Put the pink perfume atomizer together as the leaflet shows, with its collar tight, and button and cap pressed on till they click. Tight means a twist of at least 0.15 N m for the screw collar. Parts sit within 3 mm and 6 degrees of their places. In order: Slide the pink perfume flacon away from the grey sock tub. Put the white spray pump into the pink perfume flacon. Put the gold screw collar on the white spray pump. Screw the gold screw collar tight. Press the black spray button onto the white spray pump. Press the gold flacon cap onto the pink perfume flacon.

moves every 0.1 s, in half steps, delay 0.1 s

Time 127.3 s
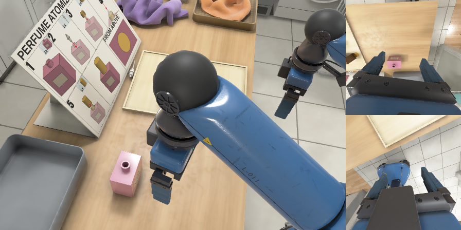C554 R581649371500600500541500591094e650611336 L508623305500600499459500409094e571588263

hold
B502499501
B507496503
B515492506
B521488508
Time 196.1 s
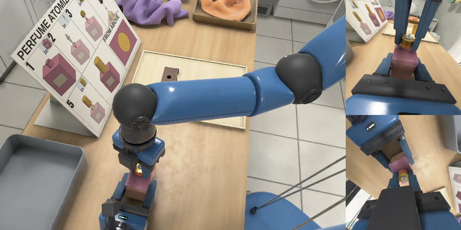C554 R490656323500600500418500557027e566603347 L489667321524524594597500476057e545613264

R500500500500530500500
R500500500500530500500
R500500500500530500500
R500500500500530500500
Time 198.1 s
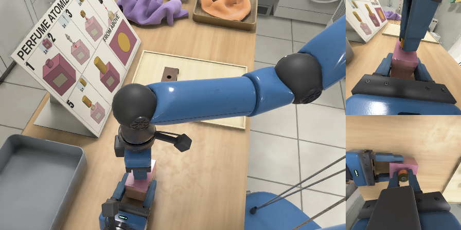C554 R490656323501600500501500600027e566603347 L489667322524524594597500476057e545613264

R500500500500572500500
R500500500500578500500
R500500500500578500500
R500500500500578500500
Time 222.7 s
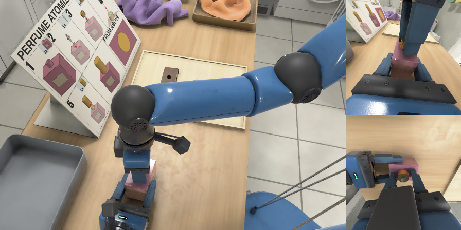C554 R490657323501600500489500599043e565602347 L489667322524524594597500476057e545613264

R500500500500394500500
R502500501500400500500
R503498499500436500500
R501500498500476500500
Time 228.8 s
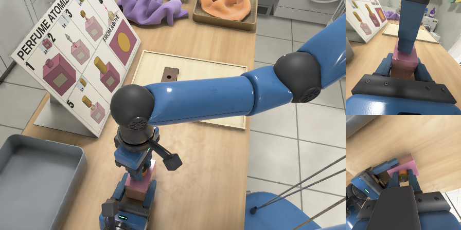C554 R490657323502600499550500587027e565602347 L489667322524524594597500476057e545613264

R500498500502530501500
R500498500500530500500
R500498500500530500500
R500498500501530498500
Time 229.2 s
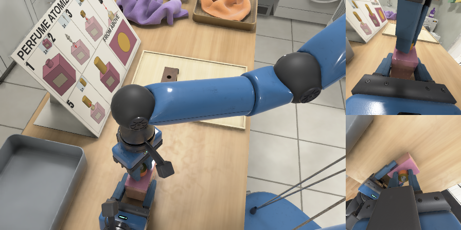C554 R490657323501600499566500575027e565602347 L489667322524524594597500476057e545613264

R500498500501530498500
R502498501500530500500
R502498501502530501500
R500498500503530499500
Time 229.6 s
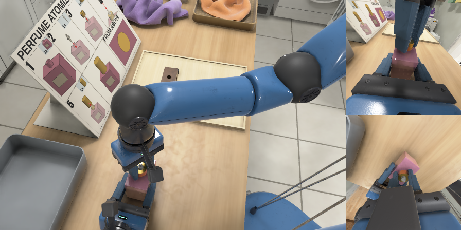C554 R490657323501600499584500555027e565603347 L489667322524524594597500476057e545613264

R500498500501530498500
R500498500500530500500
R502498501500530500500
R502498501500530500500
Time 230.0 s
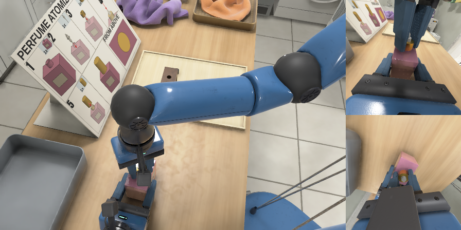C554 R490658323501600499593499537027e565602347 L489667322524524594597500476057e545613264

R500498500501528498500
R500498500501522498500
R500498500500512500500
hold
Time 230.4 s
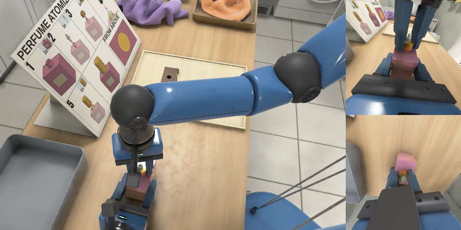C554 R490658323501600499598499519027e565602347 L489667322524524594597500476057e545613264

hold
R502498501500514500500
R502498501501544498500
R500498500501568498500
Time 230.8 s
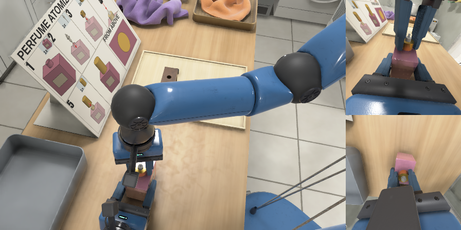C554 R490658323501600499600499509027e565603347 L489667322524524594597500476057e545613264

R500500500503576499500
R502500501503574499500
R502500501501574498500
R500498500500560500500
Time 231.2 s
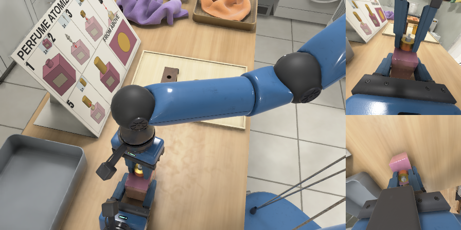C554 R490658323501600499589499454027e565602347 L489667322524524594597500476057e545613264

R500498500500530500500
hold
hold
R500500500500500500515
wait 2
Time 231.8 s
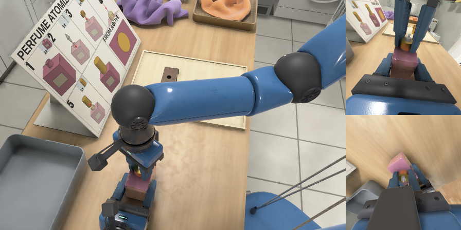C554 R490658323501600499577499436027e565603347 L489667322524524594597500476057e545613264

hold
hold
hold
hold
R502498501500480500500
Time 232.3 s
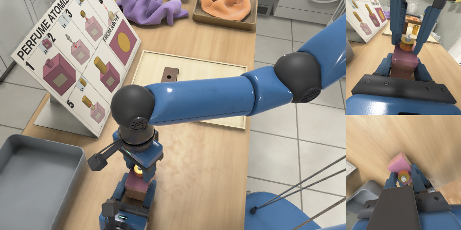C554 R489658323501600499577499436042e565602347 L489667322524524594597500476057e545613264

R501498498500436500500
R501500498497406501500
R500500500497396501500
R501500503499394502500
